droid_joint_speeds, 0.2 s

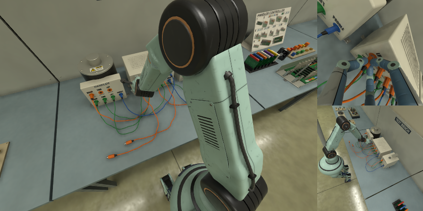R joints -14 25 120 32 -26 39, 585 98 127, 78 -2 -63, 29 -88 39, 8, tips 0 -14 145, 7 4 143, -12 6 145. Torso joints 280. Base. Head -22 55. Camera 38 183 670, 53 -21 -82, -38 -93 0

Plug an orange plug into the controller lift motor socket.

[0.01, 0.02, -0.02, 0.00, 0.01, 0.00, 1.00, 0.000, 0.017, -0.009, -0.017, -0.011, -0.014, 0.021, -0.011, -0.015, 0.000, 0.000, 0.000, 0.00, 0.00, 0.00]
